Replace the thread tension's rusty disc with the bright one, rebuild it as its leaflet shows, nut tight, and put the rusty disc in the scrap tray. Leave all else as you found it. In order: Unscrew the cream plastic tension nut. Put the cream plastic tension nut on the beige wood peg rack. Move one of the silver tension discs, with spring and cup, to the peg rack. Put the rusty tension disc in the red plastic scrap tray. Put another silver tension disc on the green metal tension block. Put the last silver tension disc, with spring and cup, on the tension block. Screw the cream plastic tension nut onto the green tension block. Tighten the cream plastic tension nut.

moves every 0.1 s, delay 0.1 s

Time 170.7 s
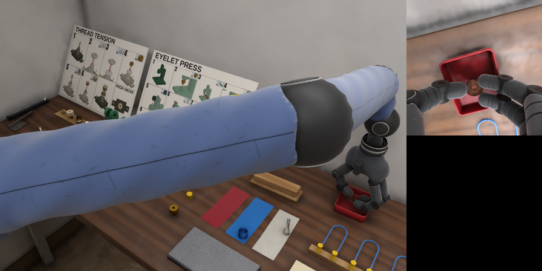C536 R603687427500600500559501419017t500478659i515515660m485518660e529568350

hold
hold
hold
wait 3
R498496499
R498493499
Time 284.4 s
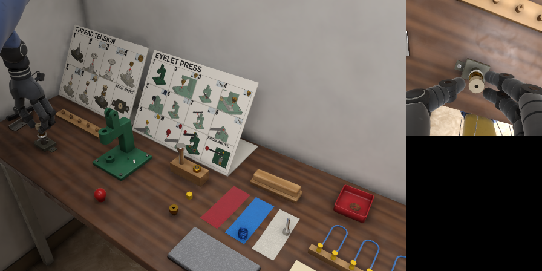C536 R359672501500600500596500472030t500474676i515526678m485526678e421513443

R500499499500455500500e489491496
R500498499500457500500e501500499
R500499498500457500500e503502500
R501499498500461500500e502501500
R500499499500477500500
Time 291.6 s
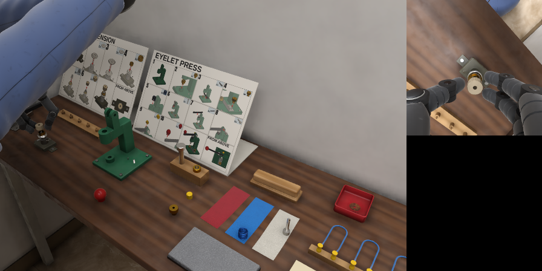C536 R360672500500600500401500485029t500473676i515525678m485525678e448548449

R499499501500449500500
R499499501501449500500
R499499500501449500500e489480497
R499499500500449500500
R498498500500449500500
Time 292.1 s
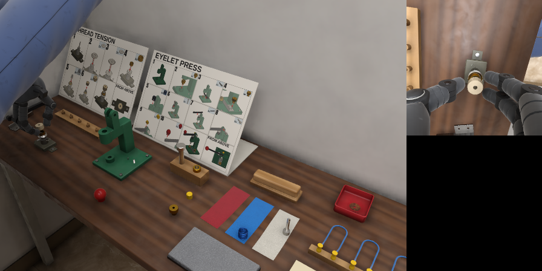C536 R361672501500600501454501411029t500473676i515525678m485525678e443538447

R498498499500449500500e487480497
R498498499500449500500
R499498499500449500500
R499499499500449500500e485481495
R499498499500448500500
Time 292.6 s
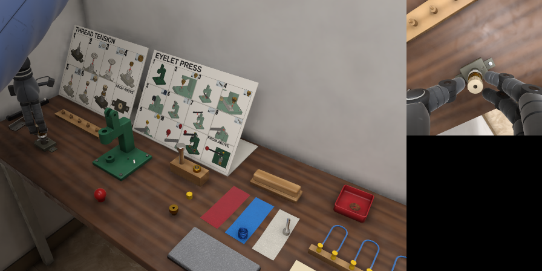C536 R360672501500600501545500411029t500473676i515525678m485525678e435526446

R498499498500447500500
R498499499500447500500e481480495
R499499498500447500500
R499498498500447500500
R500498499500446501500e479481494
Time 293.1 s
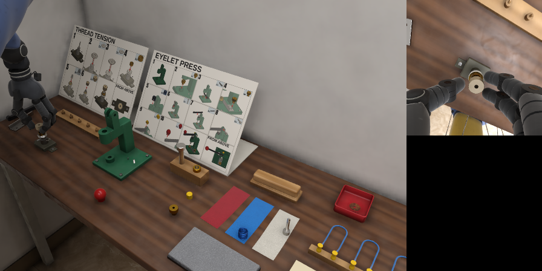C536 R359672500500600500599500488029t500473676i515525678m485525678e423515443

R500498499500448500500
R501498498500453500500e494494498
R500499498500458500500e510506502
R501500499500473500500
R501500499500490500500
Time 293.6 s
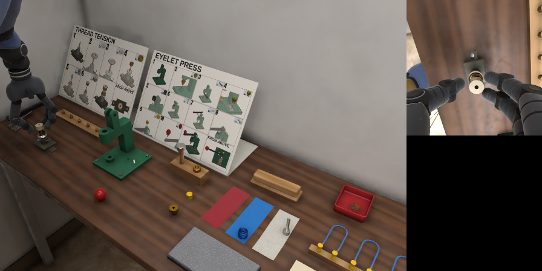C536 R359672500500600500574500567029t500473676i515525678m485525678e417509441

hold
R499498499500500500500
hold
Rt500503500i500497500m500498500
Rt500504500i500495500m500496500
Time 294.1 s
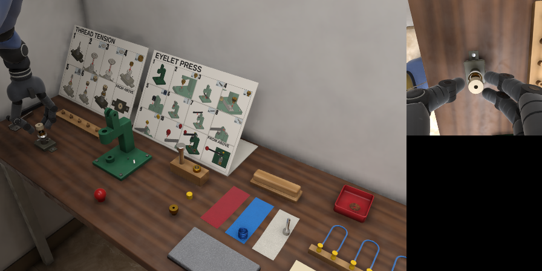C536 R359672500500600500571500570029t500473676i515525678m485525678e417509441

Rt500504500
R499499499t500504500i500495500m500496500
Rt500504500i500495500m500496500
Rt500504500i500495500
Rt500504500i500499500m500496500
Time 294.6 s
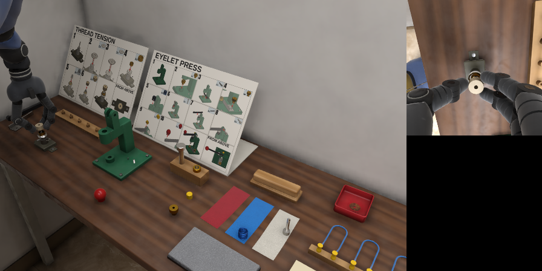C536 R359672500500600500572500570017t500479677i515519678m485519678e417509441

Rt500501499i500498499m500499500
Rt500505498i500495498m500497499
Rt500509496i500491497m500494498
R500499499500501500500t500508497i500493498m500495498
R500499499500511500500m500495498e516512504
R499498499500523500500m500495498
R500498499500536500500
R500498500500547500500t500509497i500493497m500494498
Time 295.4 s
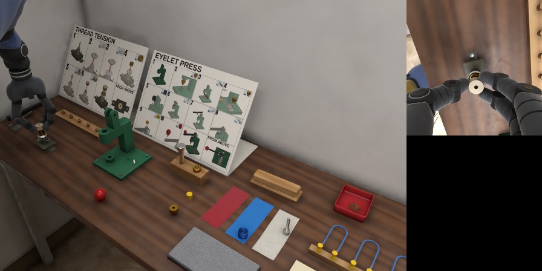C536 R359672500500600500582500557014t500481676i515517678m485518677e422513442

R499499500500552500500t500510496i500492497m500493498
R499499499500552500500t500511496
R499499499500551500500i500492497
R499499499500551500500e517522505
R499499499500551500500
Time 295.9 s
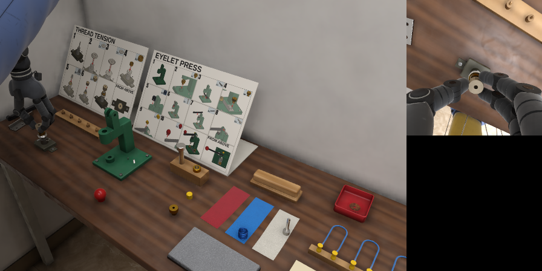C536 R360672501499600500595501470014t500481676i515517678m485517677e433524445

R499499499500551500500
R500499499500551500500
R500499499500551500500e512521504
R499499499500551500500
R499499498500551500500
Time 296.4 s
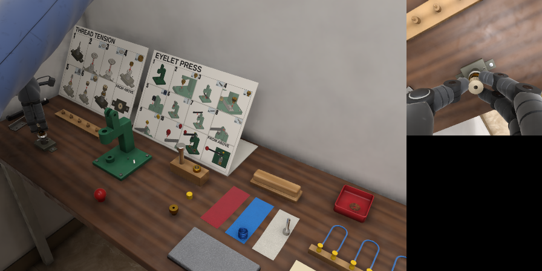C536 R360672501499600501532501405013t500481676i515516678m485517677e441535447

R499499498500551500500
R499499499500551500500e509521503
R499499499500551500500
R499499498500552500500
R499499498500551500500e507520503
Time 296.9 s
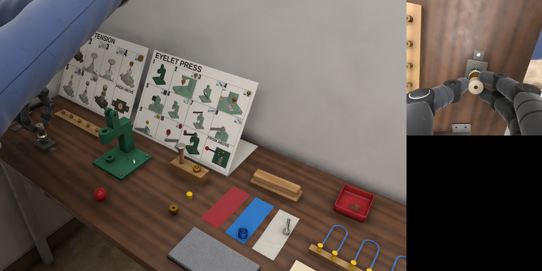C536 R361672501500600501442501419013t500481676i515516677m485517677e447546448

R499500498500550500500
R498499498500549500500
R499499498500549500500e505518502
R499499499500549500500
R498499499500549500500
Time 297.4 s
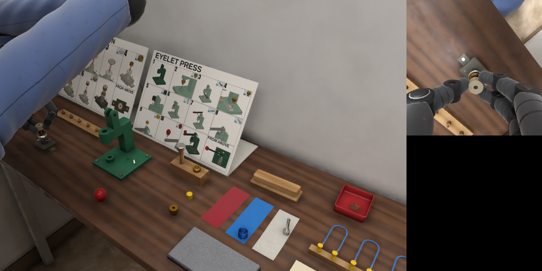C536 R361672500500600501400500497013t500481676i515516677m485517677e451556449

R498499499500549500500e504517501
R499499499500548500500e502508500
R499499499500546500500e501503500
R499499499500539500500
R499499499500523500500
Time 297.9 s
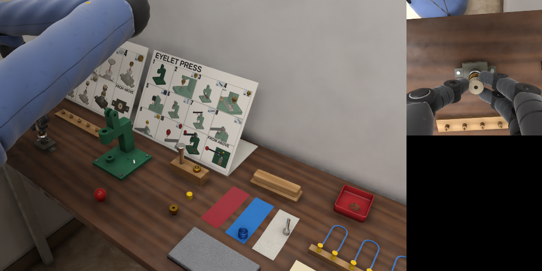C536 R360672499500600500434500575013t500481676i515516677m485518678e453562450

R499499499500508500500
Ri500493498m500492497
hold
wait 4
Rt500512495i500492497m500490496
Rt500517493i500488496m500486495
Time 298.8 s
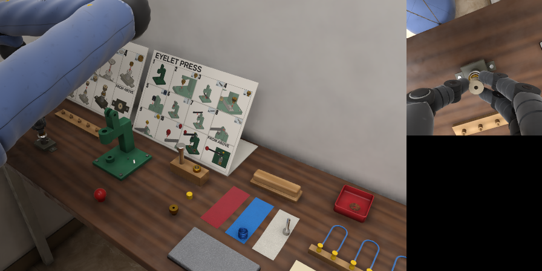C536 R360672499500600500451500587013t500482676i515516678m485518677e453563450

Ri500488495m500486494
hold
R500499500500502500500e500496499
R500499500500504500500e499491499
R499498499500505500500e498489499
R499498499500505500500e498488499
R499498500500505500500e497488499
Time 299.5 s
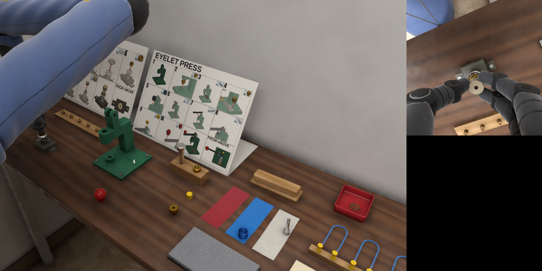C536 R360672499500600500454500589012t500482676i515516677m485518677e452560450

R499499499500505500500e497489499
R499498499500505500500e497489499
R499498499500505500500e497490499
R499499499500506500500e497490499
R499499499500506500500e497490499
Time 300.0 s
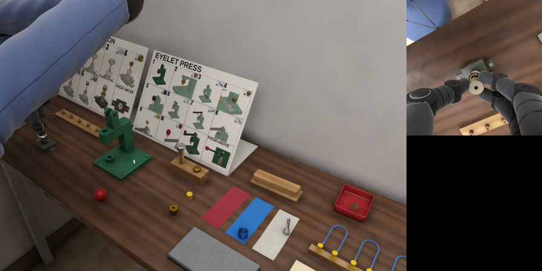C536 R360672499500600500462500592012t500482676i515515677m485518677e450554449

R499499499500505500500e497490499
R499499500500505500500e497491499
R500498500500505500500
R500498499501505500500
hold
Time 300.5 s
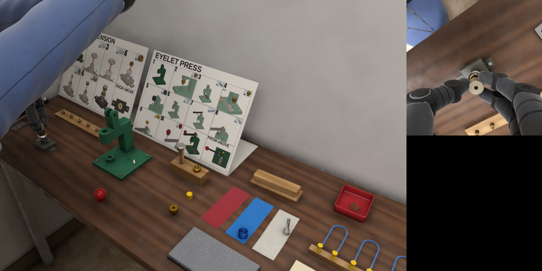C536 R360672499500600500470500596012t500482676i515515677m485518677e448548449

hold
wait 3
Rt500521490i500485495m500482493
Rt500522489i500485494m500481492
R500498500500502500500i500484494
R499499500500504500500
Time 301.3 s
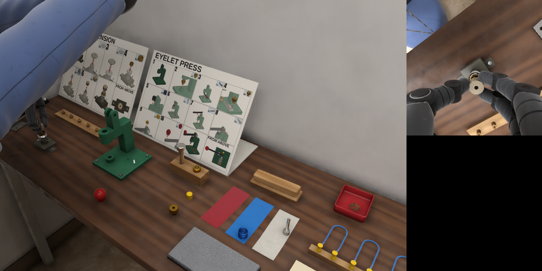C536 R360672499500600500473500596012t500483676i515516678m485518677e449549449

R499499500500504500500
R499498500500504500500
R499498500500504500500
R499499500500504499500
R500499500500504499500
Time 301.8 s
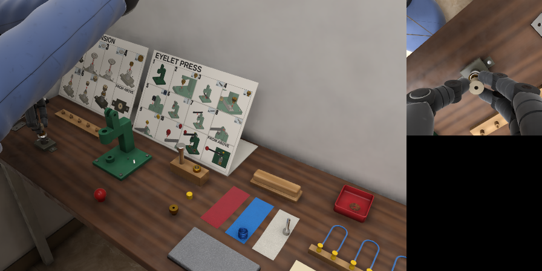C536 R360672499500600500478500598012t500482676i515515678m485518677e449550449

R500499500500504500500
hold
hold
hold
R499499499500500500500
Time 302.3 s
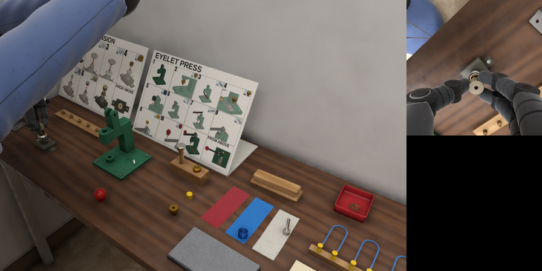C536 R360672499500600500483500598012t500482676i515515678m485518677e449550449

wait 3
Rt500513495i500491497m500488496
Rt500502499i500498499m500498499
R500498500500501499500t500499500i500501500m500501500
Rt500498500i500502500m500502500
Rt500497500i500503500m500503500
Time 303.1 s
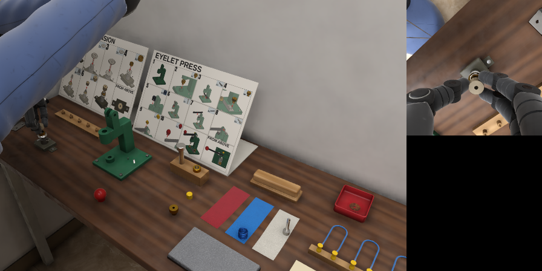C536 R360672499500600500483500598015t500481676i515517678m485519677e449550449

R499499499t500494500i500508500m500506500
Rt500483500i500518499m500515500
Rt500478501i500525500m500522501
Rt500474500i500527500m500527500
Rt500473500i500527500m500529500
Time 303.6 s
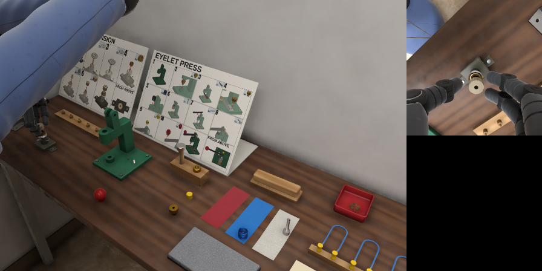C536 R360672499500600500483500599045t500465676i515533678m485533678e449550449

Rt500473500i500527500m500529500
Rt500475500i500527500m500529500
Rt500473500i500525500m500528500
Rt500478501i500525500m500521500
Rm500514499
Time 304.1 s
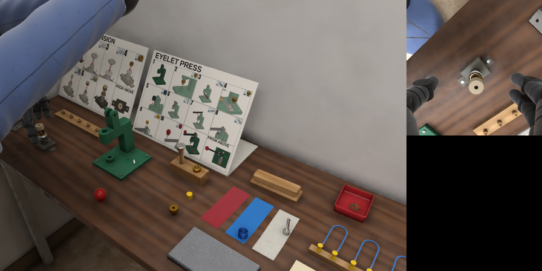C536 R360672499500600500483500599128t500425677i515574679m485577679e449550449

hold
Rt500495499
Rt500497499
Rt500498499
R500498499
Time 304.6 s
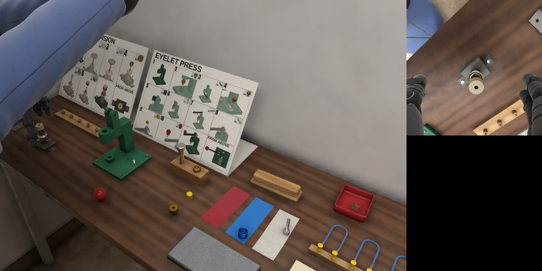C536 R360672499500600500483500599152t500408677i515591678m485591678e449550449

R500496500
R499492500
R499487499
R499483499
R499481499500499500500
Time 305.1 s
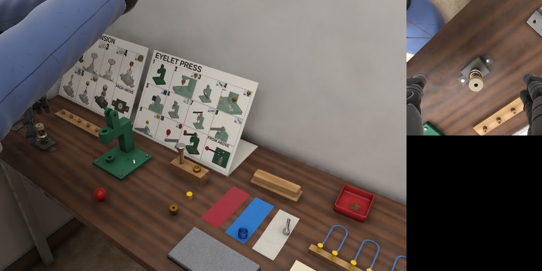C536 R360669499500600500483500599152t500408677i515591678m485591678e449548448

R499480499499496500500e499483495
R500477498499493500500e495469492
R500473496500491500500e494462489
R500470493500490500500
R502470490499488500500
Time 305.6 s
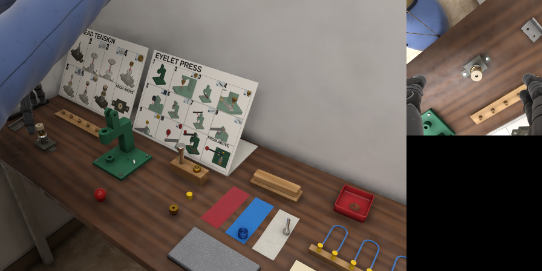C536 R360658499500600500474500597152t500408677i515591678m485591678e448535445

R503469487499488500500e506477486
R503470484500488500500
R503472481500488500500
R503475480499489500500
R503478480499490500500
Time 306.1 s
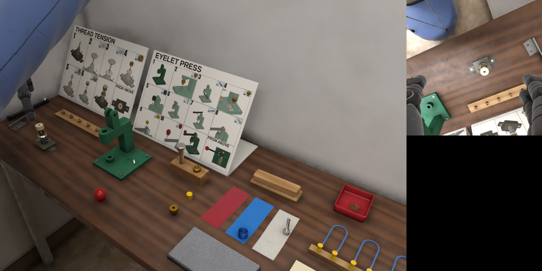C536 R362642491500600501454500589152t500408677i515591678m485591678e451522437

R502483482499491500500
R502487486499493499500e504488491
R501493493
R499497498499499500500
hold
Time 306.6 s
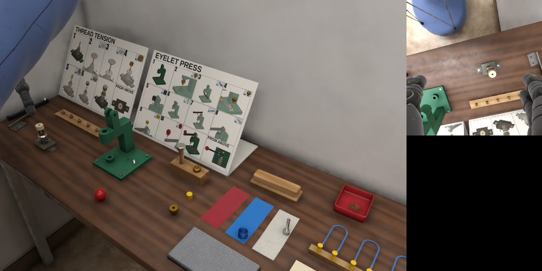C536 R363634483501600500442501581152t500408677i515591678m485591678e453515431

hold
hold
hold
hold
hold
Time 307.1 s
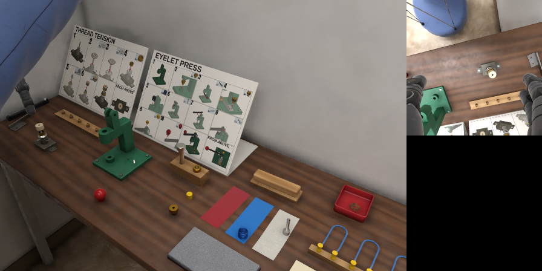C536 R363634483500600499442501581152t500408677i515591678m485591678e454516431

hold
hold
hold
hold
hold
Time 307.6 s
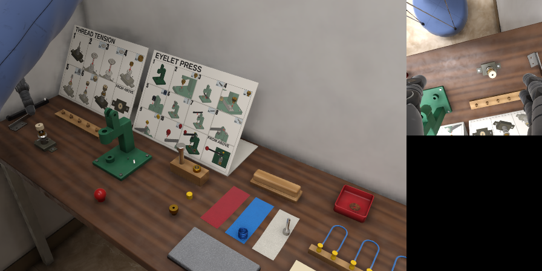C536 R363634484500600499442501581152t500408677i515591678m485591678e454516431

done
